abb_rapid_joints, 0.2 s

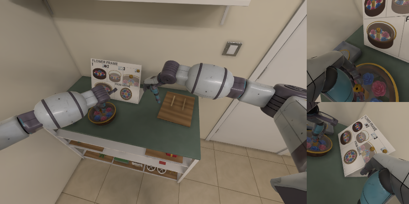R joints 73 46 -74 109 51 -60 34, 677 -87 189, 0 0 -100, 85 52 0, 85, tips 21 -14 152, 22 128 153, 8 54 93. L joints 69 44 -80 97 29 -89 105, 712 264 68, 0 0 -100, -67 -74 0, 16, tips 22 -39 153, 33 -75 154, 8 -77 153. Torso joints 553. Base. Head -9 48. Camera 127 -13 732, 67 -11 -74, -16 -99 0
T_ROB_R: MoveAbsJ [73.0,45.9,-74.3,108.9,50.8,-59.8,33.9], vmax, fine, tool0;
T_ROB_R: g_MoveTo 84.7;
T_ROB_R: Set_thumb [21.4,-13.8,151.8];
T_ROB_R: Set_index [21.7,128.1,153.3];
T_ROB_R: Set_middle [8.4,54.5,93.3];
T_ROB_L: MoveAbsJ [68.6,44.1,-80.1,97.3,29.4,-89.1,104.8], vmax, fine, tool0;
T_ROB_L: g_MoveTo 16.3;
T_ROB_L: Set_thumb [21.6,-39.4,152.6];
T_ROB_L: Set_index [33.4,-75.4,153.7];
T_ROB_L: Set_middle [8.1,-76.8,153.5];
Set_torso [553.2];
Set_base [0.0,0.0,0.0];
Set_head [-9.0,47.6];

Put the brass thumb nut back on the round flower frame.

T_ROB_R: MoveAbsJ [73.0,45.8,-74.3,108.9,50.8,-59.8,33.9], vmax, fine, tool0;
T_ROB_R: g_MoveTo 85.1;
T_ROB_R: Set_thumb [22.0,-14.2,151.8];
T_ROB_R: Set_index [21.6,129.6,153.0];
T_ROB_R: Set_middle [8.4,54.3,93.7];
T_ROB_L: MoveAbsJ [68.5,44.2,-80.1,97.3,29.4,-89.0,104.8], vmax, fine, tool0;
T_ROB_L: g_MoveTo 1.3;
T_ROB_L: Set_thumb [20.6,-57.3,146.6];
T_ROB_L: Set_index [32.0,-67.7,151.1];
T_ROB_L: Set_middle [8.0,-68.5,150.2];
Set_base [0.1,0.1,0.0];
